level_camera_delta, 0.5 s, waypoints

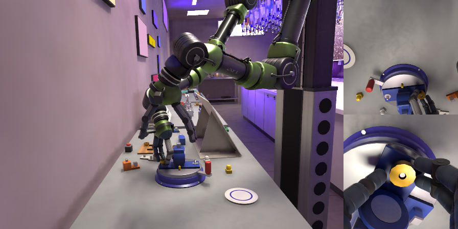R -44 341 927, 0 100 0, -52 0 86, 31, tips 0 -25 145, 12 23 146, -12 23 147. L -21 182 683, 0 100 0, -96 0 28, 126, tips 0 75 145, 12 -74 147, -12 -74 147. Base. Camera 415, -1 18 98, 100 4 0

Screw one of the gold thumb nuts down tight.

R500499500500497500492t500504500i500496500m500495500 L500500500 B500500500
